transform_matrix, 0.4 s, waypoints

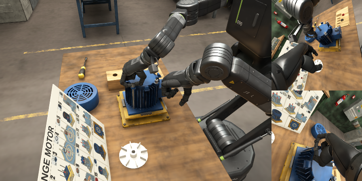R 604 103 182, -4 -11 -99, 94 -33 0, 2, tips 17 34 106, 26 57 108, 7 45 63, -10 43 56, -22 41 51. L 494 283 243, 0 0 -100, -57 82 0, 22, tips 15 -21 124, 15 -72 125, 6 -44 74, -10 -40 66, -21 -39 59. Base. Camera 719 756 702, -15 -76 -64, -98 20 -1
right matrix: 0.327 0.944 -0.040 0.604 0.937 -0.329 -0.113 0.103 -0.120 0.000 -0.993 0.182; gripper: 0.002; thumb: 0.017 0.034 0.106; index: 0.026 0.057 0.108; middle: 0.007 0.045 0.063; ring: -0.010 0.043 0.056; little: -0.022 0.041 0.051
left matrix: -0.822 -0.570 0.004 0.494 -0.570 0.822 0.000 0.283 -0.003 -0.003 -1.000 0.243; gripper: 0.022; thumb: 0.015 -0.021 0.124; index: 0.015 -0.072 0.125; middle: 0.006 -0.044 0.074; ring: -0.010 -0.040 0.066; little: -0.021 -0.039 0.059
base: 0.000 0.000 0.000

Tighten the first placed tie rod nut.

right matrix: 0.328 0.944 -0.041 0.606 0.937 -0.330 -0.114 0.105 -0.121 -0.001 -0.993 0.180; gripper: 0.000; thumb: 0.022 0.050 0.098; index: 0.022 0.043 0.098; middle: 0.007 0.044 0.063; little: -0.021 0.041 0.052
left matrix: -0.822 -0.570 0.003 0.495 -0.570 0.822 0.000 0.284 -0.003 -0.002 -1.000 0.243; index: 0.015 -0.073 0.125; middle: 0.006 -0.044 0.075
